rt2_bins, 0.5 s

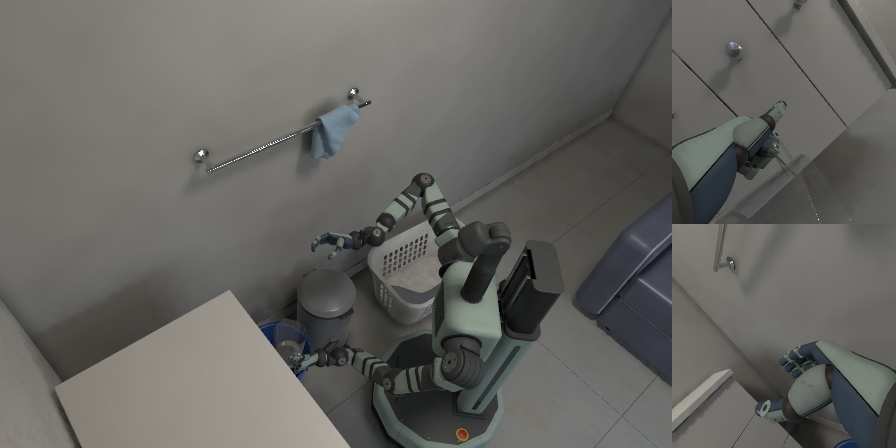R 532 -127 839, 51 86 -1, 86 -51 -1, 55, tips 13 6 104, 18 73 105, 4 74 105, -10 74 102. L 612 92 531, 92 -30 25, -29 -95 -7, 0, tips 55 -80 67, 18 -35 53, 4 -38 49, -10 -36 43. Camera 472 939 2191, 2 -66 -75, -99 -11 8

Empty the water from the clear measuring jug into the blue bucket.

0 128 128 126 128 128 128 81 128 128 128 128 128 128 128 128 128 128 128 128 128 128 126 128 128 128 255 128 128 128 128 129 128 128 128 128 128 128 128
